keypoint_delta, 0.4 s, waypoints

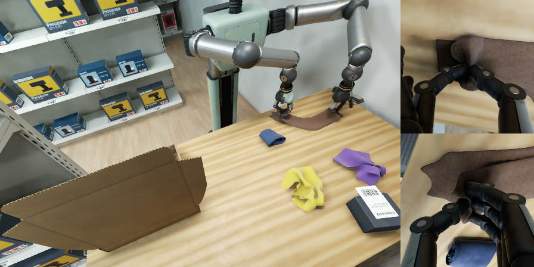R 388 747 779, 8 100 -5, 86 -9 -50, 1, tips 0 -7 142, 23 6 145, 0 12 146, -23 6 144. L 672 752 757, 10 99 -1, -91 9 -41, 0, tips 0 10 144, 23 -84 142, 0 -8 145, -23 -84 143. Base. Camera 805, -9 74 66, 99 12 0

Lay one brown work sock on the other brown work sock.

R501522516505500498497501502t500505498i500500500m500494498r500500501 L504521513498500510490501506t500497499i500500500m500504499r500500500 B500500500
